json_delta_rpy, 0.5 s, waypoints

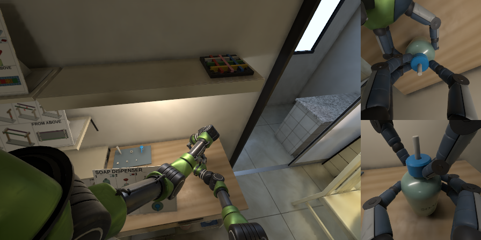R 641 127 90, 84 46 -31, 48 -88 1, 69, tips 0 -43 145, 12 43 146, -12 44 146. L 646 131 140, 0 -1 -100, 11 99 -1, 32, tips 0 24 145, 12 -25 146, -12 -25 146. Base. Camera 111 30 970, 66 26 -71, 36 -93 0

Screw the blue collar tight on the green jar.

{"right": {"position": {"x": 0.2, "y": -0.1, "z": -0.4}, "rotation": {"roll": 0.2, "pitch": 0.2, "yaw": 0.0}, "grip": 0.43, "thumb": {"thumb_x": 0.0, "thumb_y": 29.2, "thumb_z": -6.3}, "index": {"index_x": 0.0, "index_y": -23.4, "index_z": -3.7}, "middle": {"middle_x": 0.0, "middle_y": -24.1, "middle_z": -3.8}}, "left": {"position": {"x": 0.8, "y": -0.4, "z": -0.2}, "rotation": {"roll": 0.0, "pitch": 0.0, "yaw": -58.6}, "grip": 0.10, "thumb": {"thumb_x": 0.0, "thumb_y": -25.8, "thumb_z": -11.2}, "index": {"index_x": 0.0, "index_y": 21.7, "index_z": -7.1}, "middle": {"middle_x": 0.0, "middle_y": 20.8, "middle_z": -7.1}}, "base": {"forward": 0.1, "left": 0.0, "turn_left": 0.0}}
